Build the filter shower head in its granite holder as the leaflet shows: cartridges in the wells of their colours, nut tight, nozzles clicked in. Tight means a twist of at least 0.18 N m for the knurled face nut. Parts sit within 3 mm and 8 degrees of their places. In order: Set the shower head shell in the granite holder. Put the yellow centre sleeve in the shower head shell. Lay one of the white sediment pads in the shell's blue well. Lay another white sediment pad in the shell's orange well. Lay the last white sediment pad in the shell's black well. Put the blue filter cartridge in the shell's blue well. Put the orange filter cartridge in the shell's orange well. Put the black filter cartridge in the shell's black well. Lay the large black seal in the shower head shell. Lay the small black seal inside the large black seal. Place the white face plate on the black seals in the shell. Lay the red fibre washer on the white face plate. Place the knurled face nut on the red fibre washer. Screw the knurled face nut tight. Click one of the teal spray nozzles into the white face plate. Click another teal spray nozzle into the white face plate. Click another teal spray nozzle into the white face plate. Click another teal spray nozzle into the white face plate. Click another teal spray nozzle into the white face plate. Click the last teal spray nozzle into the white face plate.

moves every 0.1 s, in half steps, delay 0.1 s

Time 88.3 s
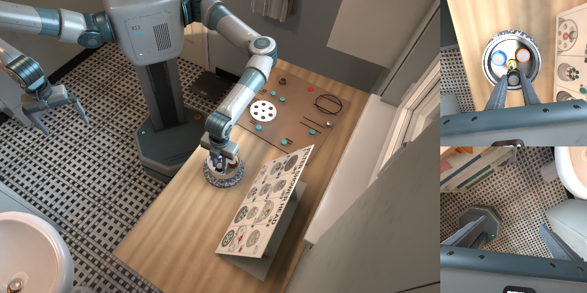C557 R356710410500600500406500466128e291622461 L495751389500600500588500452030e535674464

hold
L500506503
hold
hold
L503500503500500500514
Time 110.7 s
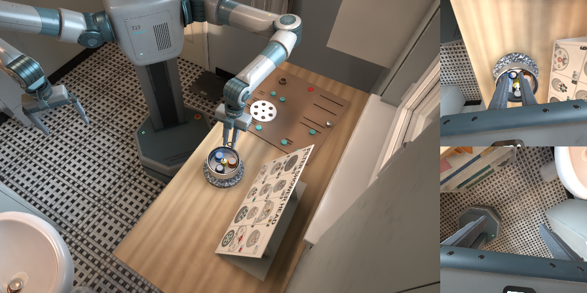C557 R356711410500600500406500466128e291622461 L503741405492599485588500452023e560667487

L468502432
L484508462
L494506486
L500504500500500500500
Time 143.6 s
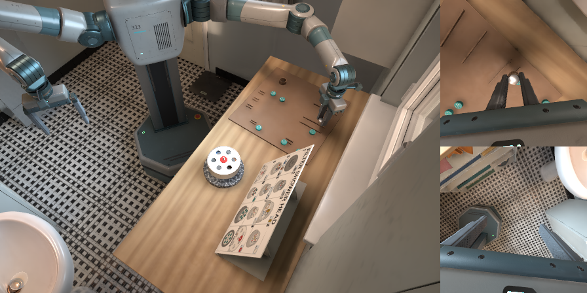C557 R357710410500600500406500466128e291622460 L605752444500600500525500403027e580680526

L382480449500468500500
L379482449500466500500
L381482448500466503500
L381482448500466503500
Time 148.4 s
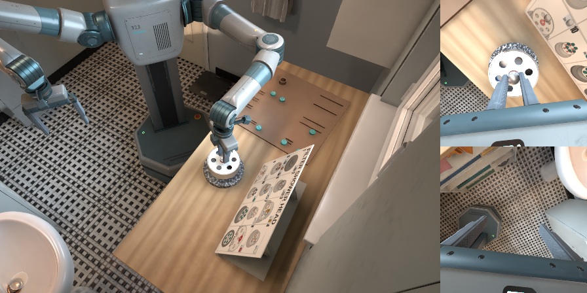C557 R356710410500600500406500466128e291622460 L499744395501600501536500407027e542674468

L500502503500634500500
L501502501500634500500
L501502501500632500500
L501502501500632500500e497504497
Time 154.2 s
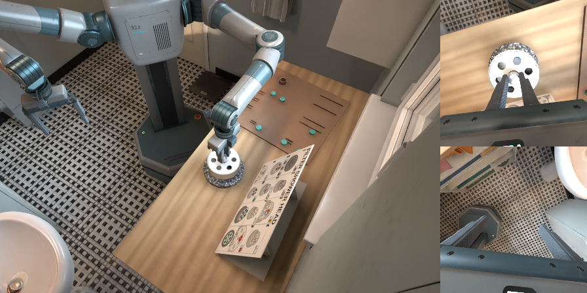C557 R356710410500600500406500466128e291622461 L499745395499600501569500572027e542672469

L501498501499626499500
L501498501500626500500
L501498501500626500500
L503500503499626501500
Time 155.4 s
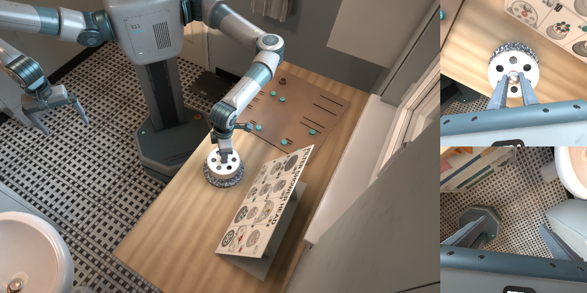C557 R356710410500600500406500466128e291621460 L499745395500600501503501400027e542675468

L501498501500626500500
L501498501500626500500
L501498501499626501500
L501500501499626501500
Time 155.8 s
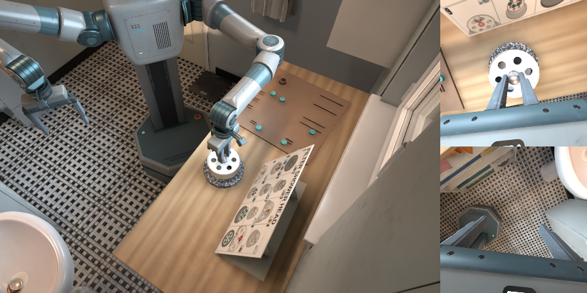C557 R356711410500600500406500466128e291621460 L499745395500600501432501427027e542676468

L500500503497626500500
L500500503499626499500
L500498503499620499500
L501498501500584500500
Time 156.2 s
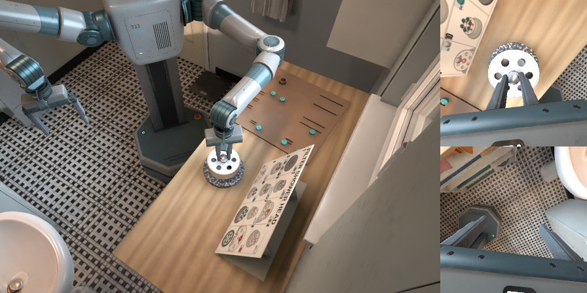C557 R356710410500600500406500466128e291621460 L499745395500600500400500496027e543677469

hold
hold
hold
hold
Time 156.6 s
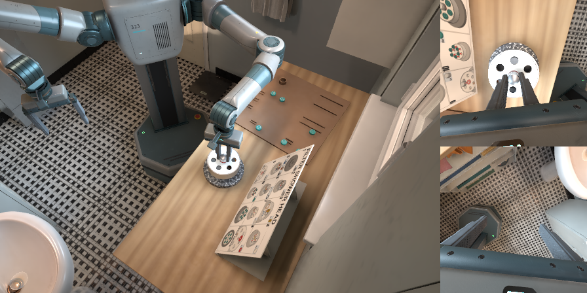C557 R356710410500600500406500466128e291621460 L499745395500600500405500532027e543677469

L501498501500500500514
L501498501500500500507
hold
hold
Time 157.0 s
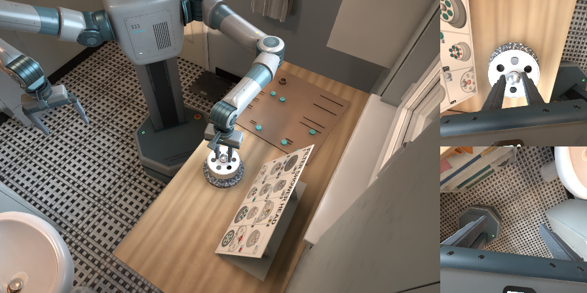C557 R356710410500600500406500466128e291621460 L499745395500600500405500533034e543677469

L501498504499494499500
L501498504499458499500
L501498504500416500500
L500498503499386501500
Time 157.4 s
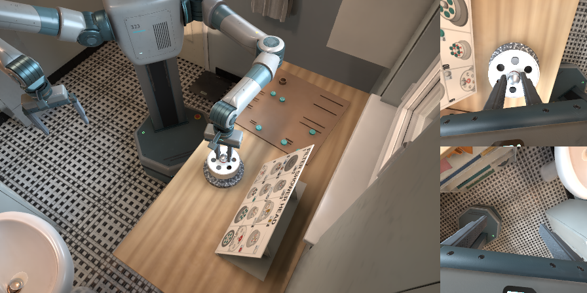C557 R356710410500600500406500466128e291621460 L499745395501600500403501525034e543677469

L500498503499376501500
L501500501500374500500
L503498503500374500500
L500498503500374500500
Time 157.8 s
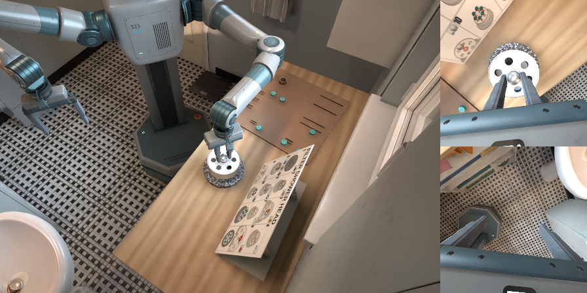C557 R356710410500600500406500466128e291621460 L499745395500600500411500454034e543677469

L501498504500374500500
L500498503500374500500
L500498503500374500500e496494499
Re504500496 L500498503500374500500
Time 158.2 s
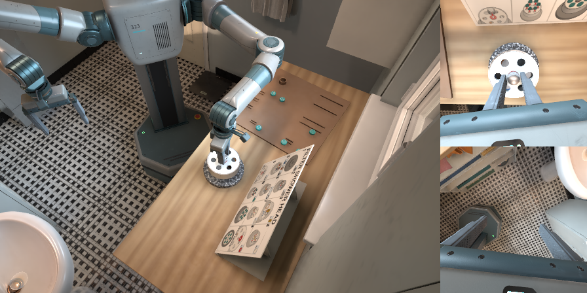C557 R356710410500600500406500466128e291621460 L499745395501600500469501405034e542677468

L503498503499374499500
L503498503499374499500
L500500503499374499500
L500498503499374501500
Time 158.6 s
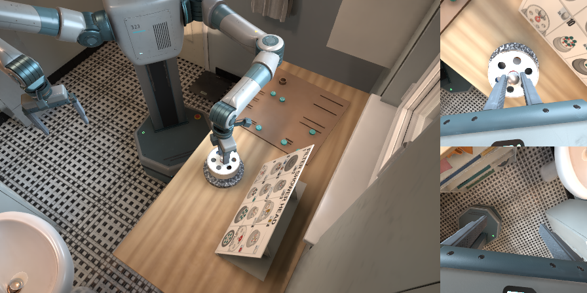C557 R356710410500600500406500466128e291621460 L499745395501600501545500411034e542675468

L500498503499374501500
L503498503499374501500
L500498503500374500500
L500498503500374500500
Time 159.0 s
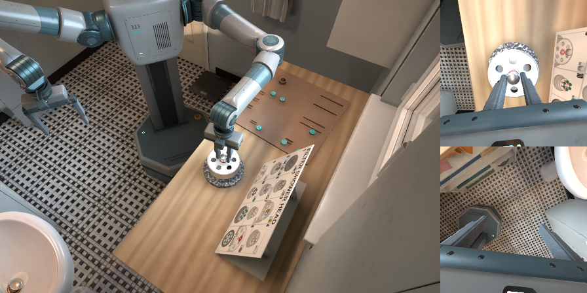C557 R356710410500600500406500466128e291621460 L499745395500600501595500468034e543675469

L500498503500374500500
L501498501500374500500
L503498503500374500500
L503498503500374500500
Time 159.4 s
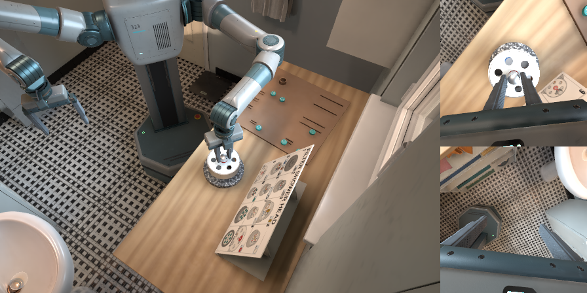C557 R356710410500600500406500466128e291621460 L499745395499600501590500544034e543675469

L501498504500380500500
L500498503500416500500
hold
hold
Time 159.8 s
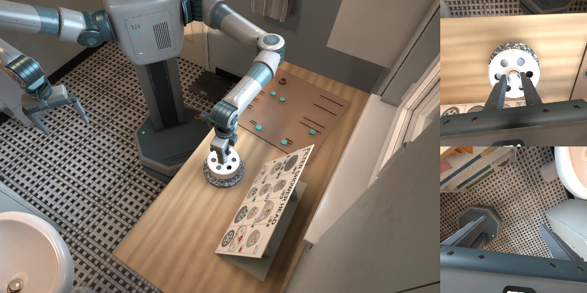C557 R356710410500600500406500466128e291621460 L499745395499600500539500592034e543675469

hold
hold
L501498504500500500480
hold
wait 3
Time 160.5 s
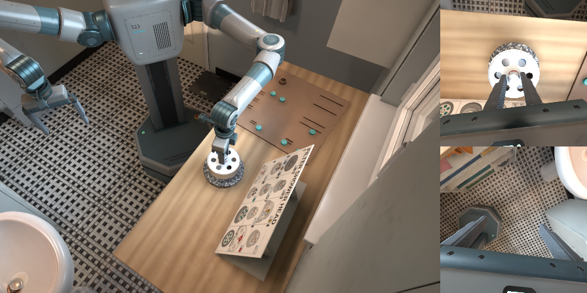C557 R356710410500600500406500466128e291621460 L499745395499600500534500594034e543675469

hold
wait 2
L501498501500508500500
L501498501500544500500
L500498503500584500500
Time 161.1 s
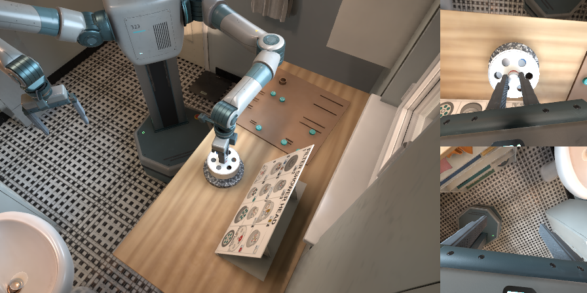C557 R356710410500600500406500466128e291621460 L499745395499600500535500594027e543675469

L500498503500612500500
L500498503500622500500
L501498501500626500500
L501498501499626501500
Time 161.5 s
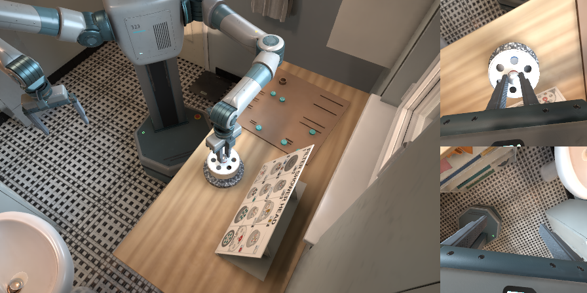C557 R356710410500600500406500466128e291621460 L499745395500600501582500557027e542676468

L503498503499626501500
L503498503499626501500e499500499
L503498503500626500500
L501498501500626500500
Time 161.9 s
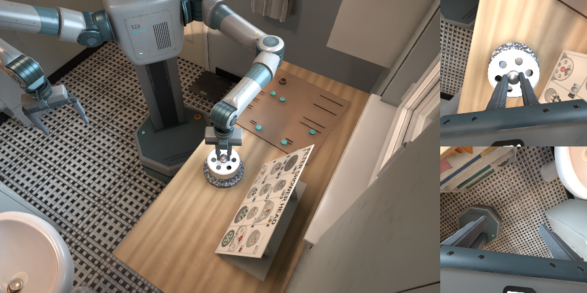C557 R356710410500600500406500466128e291621460 L499745395500600501599500483027e542676468

L501498501500626500500
L501498501500626500500
L503498503499626501500
L503498503499626501500
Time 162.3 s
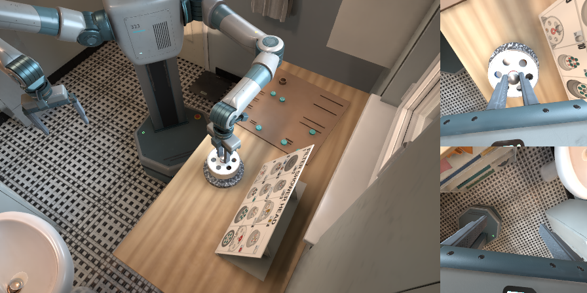C557 R356710410500600500406500466128e291621460 L499745395500600501558501419027e542676468

L503498503499628501500
L501498501499628499500
L501498501499626499500
L501498501499626499500
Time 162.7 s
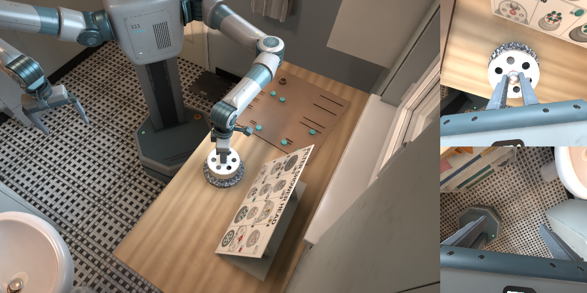C557 R356710410500600500406500466128e291621460 L499745395500600500483500401027e543677469

L501498501500626500500
L501498501500626500500
L501498501500626500500
L501498501499626499500e497498497
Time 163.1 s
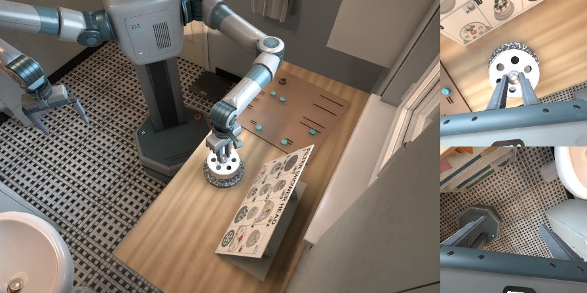C557 R356710410500600500406500466128e291621460 L499745395500600500419500442027e543678469

Re504500496 L501498501497626500500
L501498501499620501500
L501498501500584500500
hold
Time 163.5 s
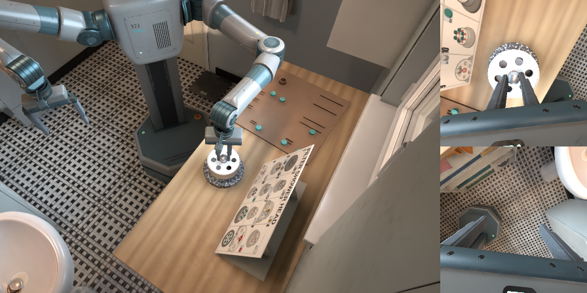C557 R356711410500600500406500466128e291621460 L499745395500600500401500515027e543678469

hold
hold
hold
L503498503499500499514
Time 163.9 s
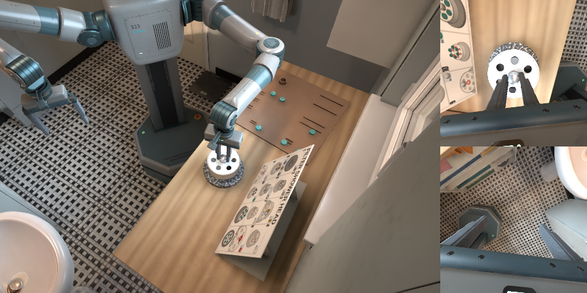C557 R356710410500600500406500466128e291621460 L499745395500600500405500533027e543678469

L503498503499500499507
L501498504500494500500
L500498503500458500500e497494500
Re503500494 L500498503500416500500
